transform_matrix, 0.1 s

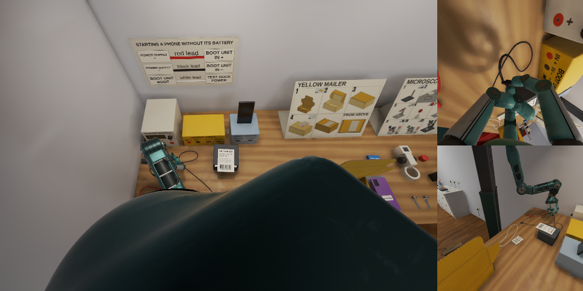R 429 -118 86, 3 -50 -87, 6 -87 50, 19, tips 0 29 103, 11 6 150, -11 6 151. Base. Head -42 62. Camera 78 -43 861, 35 -31 -88, -67 -74 0
matrix: 0.998 0.055 0.027 0.429 0.062 -0.865 -0.498 -0.118 -0.004 0.498 -0.867 0.086; gripper: 0.019; thumb: 0.000 0.029 0.103; index: 0.011 0.006 0.150; middle: -0.011 0.006 0.151
base: 0.000 0.000 0.000
head: -0.732 1.081

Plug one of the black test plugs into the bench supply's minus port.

matrix: 0.976 0.187 0.109 0.455 0.217 -0.849 -0.481 -0.113 0.003 0.493 -0.870 0.087; gripper: 0.004; index: 0.000 0.000 0.144; middle: 0.000 -0.001 0.145
head: -0.729 1.081
